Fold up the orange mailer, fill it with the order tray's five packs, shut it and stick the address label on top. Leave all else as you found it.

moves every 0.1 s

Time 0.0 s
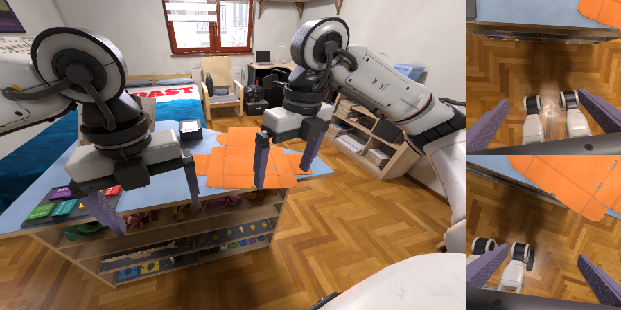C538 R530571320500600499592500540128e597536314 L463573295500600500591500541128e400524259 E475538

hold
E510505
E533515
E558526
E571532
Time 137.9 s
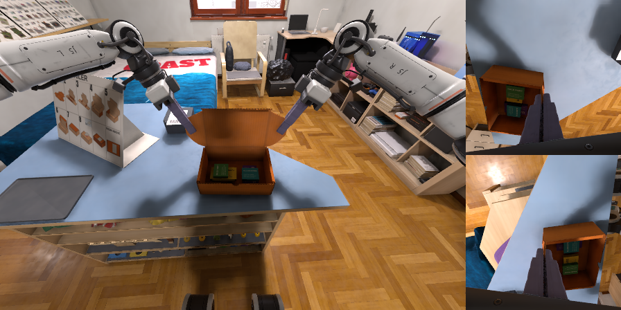C546 R538581354461592504467491406002e601539290 L467580356538592505468508594002e399521290 E500546

R496500490501524498500 L503500491501476502500
R495500491501524498500 L504500491502476502500e489486488
R494500491502524498500e511495492 L504500491502475501500e493483490
R494501490503524499500 L505500492503476501500
R494502491503524499500 L506500492503476501500
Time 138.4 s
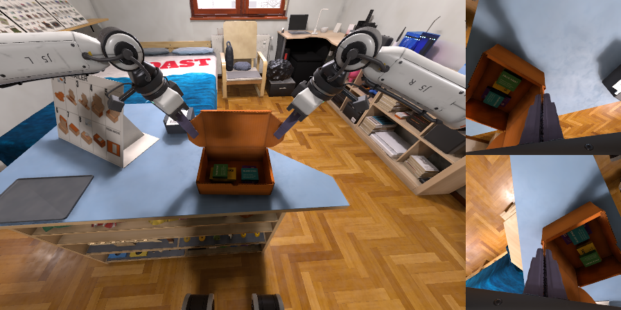C546 R534581348471592526428497431002e609538284 L469580351528592526429502570002e393513284 E500546

R493502492503525499500 L507501492504476500500
R493502492504524500500 L507501493504476500500
R492503492504524500500 L508502493504476500500
R492503492504524501500 L508502493505476499500
R492504493505524502500 L508502493506476499500
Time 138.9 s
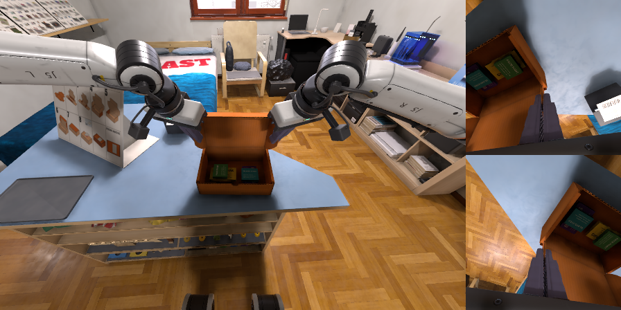C546 R530582345488589545404501471002e607537286 L472581347512589544405498531002e398506285 E500546

R491504493506524502500 L507502495506476498500e523487507
R491505493506524503500 L507503496507476497500
R491506494507522503500 L507504496508478497500
R495508493511512502500 L504506494511487498500
R499510492514502500500e502508498 L500508492514497500500
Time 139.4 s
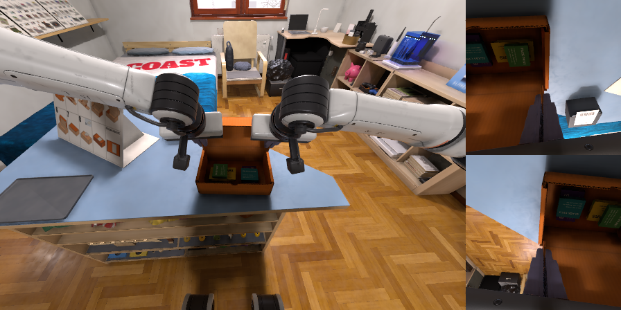C546 R526584342504579561400498509002e598539291 L476583344497580560400502492002e410501289 E500546

R500511491515499500500e505508496 L499509491515501501500
R501511492515500500500 L500510492515500501500
R501511493515500500500 L500511493515500501500e518509511
R500511493513500500500e499511500 L501510493514500501514
R500507495508500501500e498505500 L501506496508499501500
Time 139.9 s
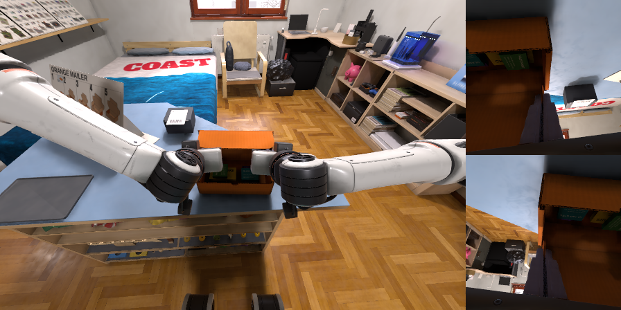C546 R526589338504557582400496508002e599545290 L476588339498557582400504494002e417506294 E500546

hold
hold
L500501499498501500503
L501502493496502501500
L500503486492502501500
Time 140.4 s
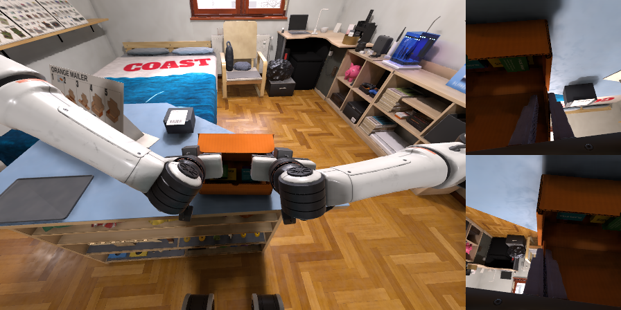C546 R526589337504555584400495508002e599545290 L476589338498557582400503495020e417507294 E500546

R500502500 L501504478488503501500
L499503474485502501500
L487501482483501500500
L476495493483501500503e460487474
L474482500488505501500e458485467
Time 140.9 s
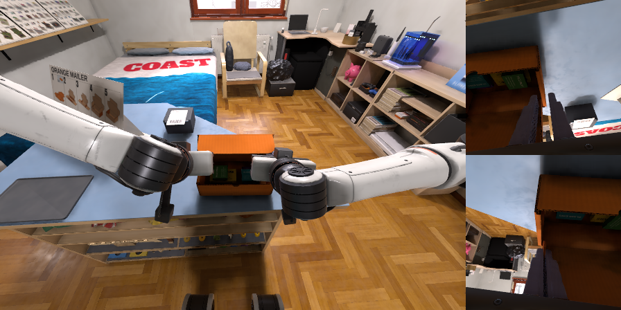C546 R525589337502555584400494506002e599545290 L471589328500578563400501498021e405501286 E500546

L477470501493510503509
L484468502493517506500
L495471504491524508506
L500475505490526509500
L502476504491527509507
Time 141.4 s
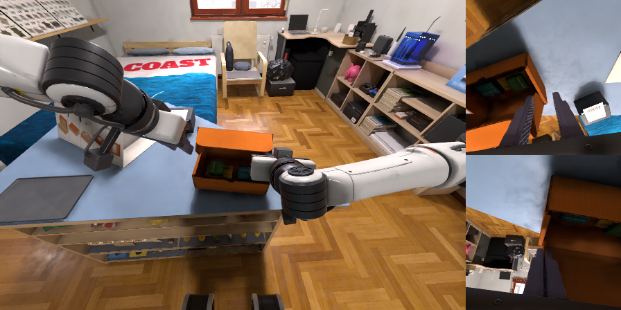C546 R525589337503555584400495507002e599545290 L465573330510587548406493534036e390497272 E500546

L502477503491528509500
L503478503490528508506
L506481504490528508500
L510484505490528509506
L516488506491528509500e531495522
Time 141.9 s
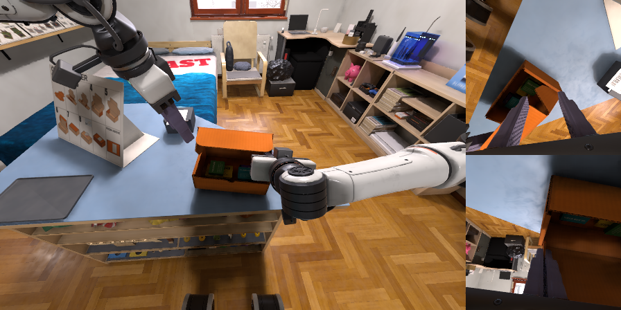C546 R525589337503555584400495507002e599545290 L468562332515596523438491578055e394497276 E500546

L523492508491528509506e538496525
L529498510491527509500e547500529
L534502511491527508505
L536503512491528508500
L533503512492526508500
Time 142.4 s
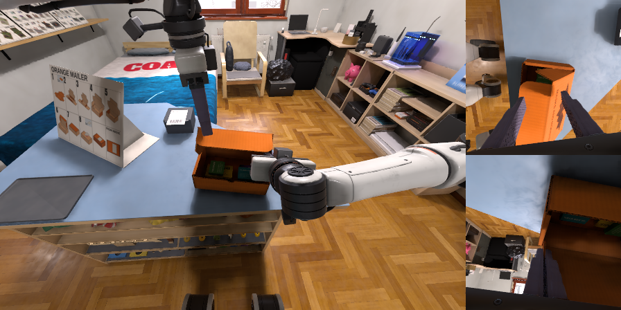C546 R525589337503555584400495507002e599545290 L484560337505600499487501599066e422498292 E500546

L520502507495515505500
L506501503
L499500502501500500500
hold
L500501501501501499500
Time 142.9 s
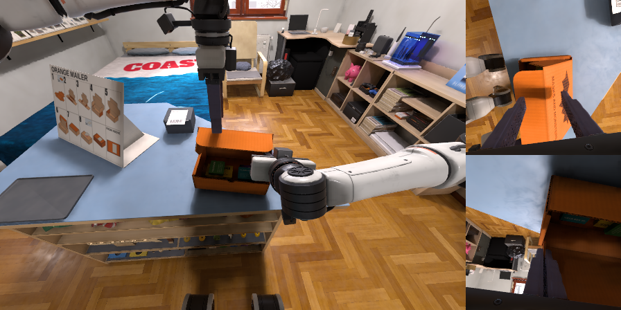C546 R525589337503555584400495507002e599545290 L490561339500600495501505600066e433500294 E500546

L502504502499505499500
L503507502498508500496
L505512499498506501500
L505514496498502500490
L505513493498500500500
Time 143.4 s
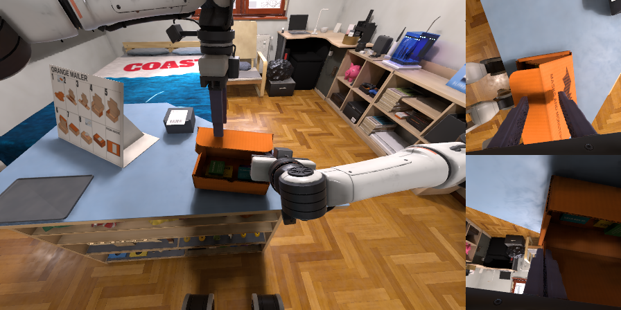C546 R525589337503555584400495507002e599545290 L491566338499600492510508599056e434503296 E500546

L504511493496500500494
L503516497490500501500
L502521501485500502500
L501516502489500501500
hold
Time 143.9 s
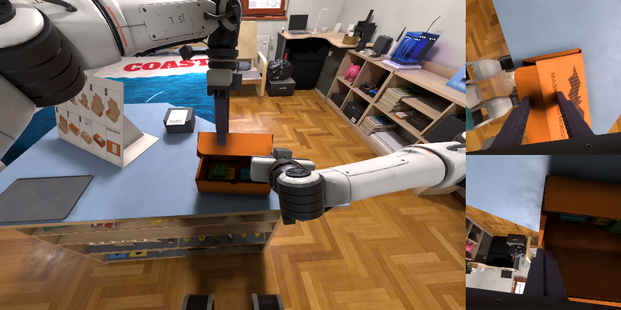C546 R526589337505554584400497508002e598545291 L492572336498597476509524597050e443511299 E500546

hold
hold
R499501500498500502514 L499504499500498500500
R499501499497500502518 L498504498500497500500
R497503494494501502500e498489503 L498504497500497500500
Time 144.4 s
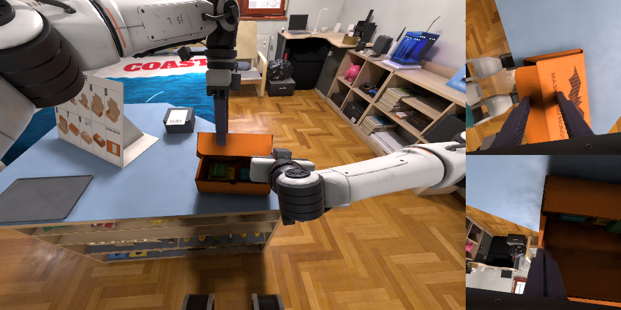C546 R526590337505555583400497508007e598545291 L492573336499597475507526596051e441511299 E500546

R496504487489503503524e495485505 L498504498
R496501480486502502500e498488503
R498502475484499501506e502492499
R504511478485497500500e510497494
R508519486488497499500e515502492
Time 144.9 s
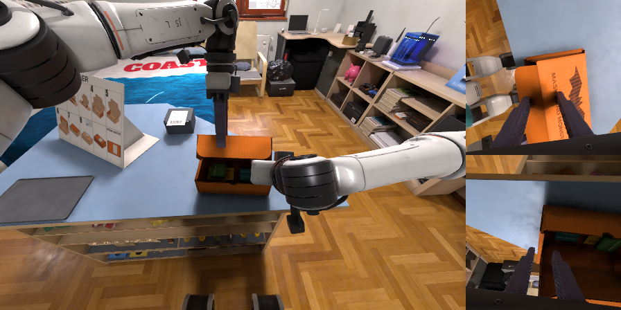C546 R526595326503574567400497508032e598541291 L492574336499597475506525597050e440512299 E500546

R506521494493498499500e509505495
R502520499497499500490
R501517500
R500513500500500500468 L500502501501500500500
R500507500 L499503502506500500500
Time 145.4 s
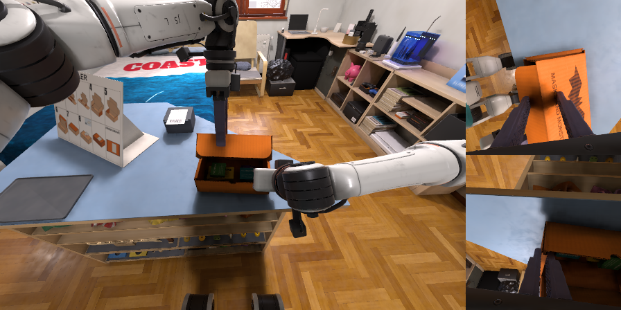C546 R527602325503577564400498507009e601544290 L492573336499597476506524597050e440511299 E500546

L499505503511500500500e481487496
L499505503513500500500e478484493
L499506501514500499500
L499509498516500499500
L500511495516500499500
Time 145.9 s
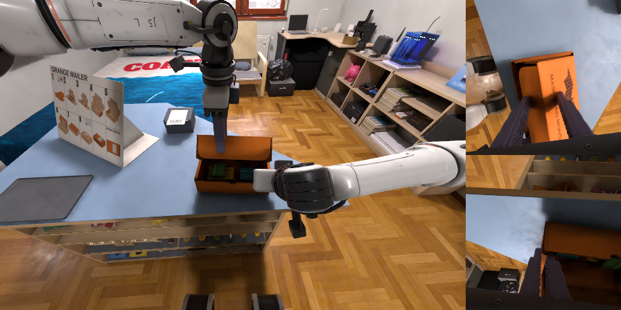C546 R527602325503577564400498507009e601544290 L492577336500600504506496600050e428504296 E500546

L500513492514500499500
R500503500500500500515 L500512492511500499500
L500508495506500500500
hold
hold
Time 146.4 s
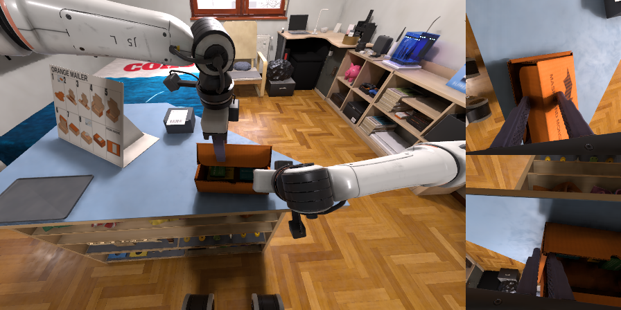C546 R527603325503577564400498507023e601544289 L492580333501598518506482598051e423500293 E500546

hold
hold
R500499500
R500497498
R500494495
R500487488
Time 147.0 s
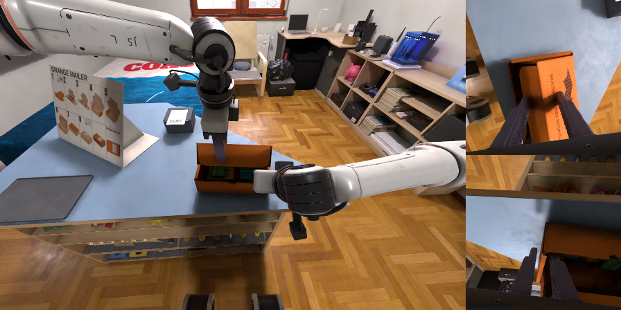C546 R527602324503577564400498507024e600544289 L492580333501598518506482598051e423500293 E500546

R503481483499500500500 L500502500
R515484488495500500500 L500506497503501499500
R525491496492499500497 L500511494507501499500
R524496503494491499507 L499514494510500500500
R517498507498484498500 L499514495510500500500
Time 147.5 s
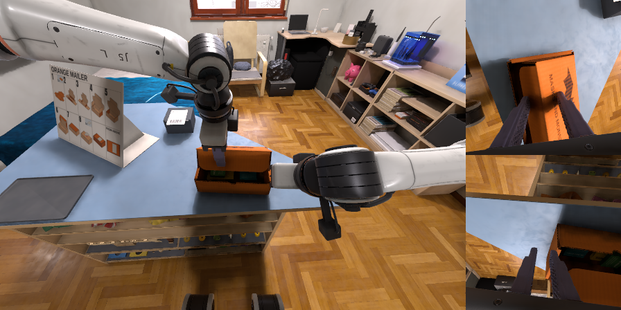C546 R535595319500582558400499501024e611539282 L491584331502596528506472596051e421499292 E500546

R509499505500488499500 L499509497506500500500
hold
hold
hold
hold
hold
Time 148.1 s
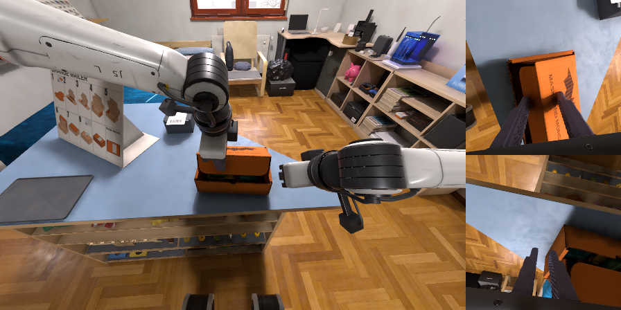C546 R537594320494582557400500490021e617538276 L491586330502594533506467594051e420498291 E500546

R505501504500491499497 L499508500504500500500
R510501507500482498494 L499515499510500500500
R510499507500479498500 L500517497513500500500e510495500
R506497506501478498496 L500515497510500500509e511496501
R503495506501478498500 L500509496494500501500
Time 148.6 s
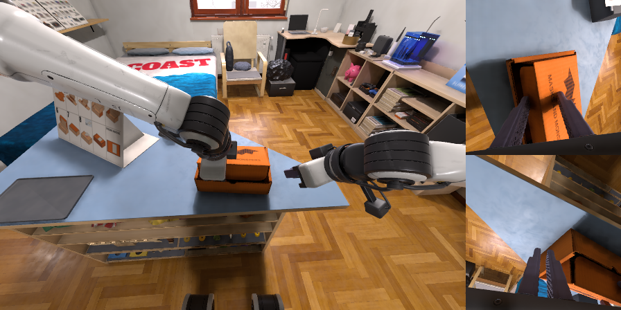C546 R541594323480582554408503461011e626537263 L491592329503588548506452587051e423497291 E500546

R502494506500478498500 L500503494478500502521
R500493506500478498500 L500501491473500501500
R498493505501478498497 L500502488475500501524
R498493504501479498506 L500503486481500500500
R498492504500479498500 L500507486487500500500
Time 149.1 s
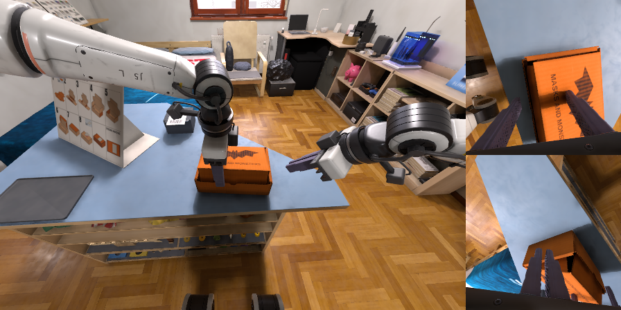C546 R541591325463583543431507428007e629536257 L491593324501599510506490599083e422504294 E500546

R498492505500478498500 L499511491493500501500
R498493504501478498493 L500513495
R498493504501478498500e496495508 L500512498499500500500e502505502
R498493504501478498500 L500510498
R498493504501478497500 L500508499
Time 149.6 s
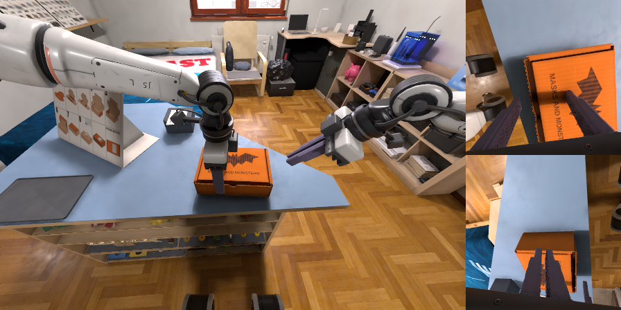C546 R540586327452584525467509406006e628534260 L491598321500600504506495600083e423507296 E500546

R498493503500480498500 L500506499
R499495501500488499500
hold
hold
hold
hold
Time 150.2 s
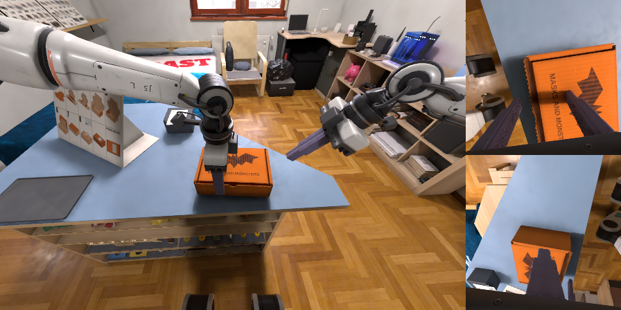C546 R540584328450585516486510402000e626533264 L491599321500600505506495600083e423507296 E500546

hold
hold
hold
R500501501
R500501502
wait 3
R500500500 L499484502499500500503
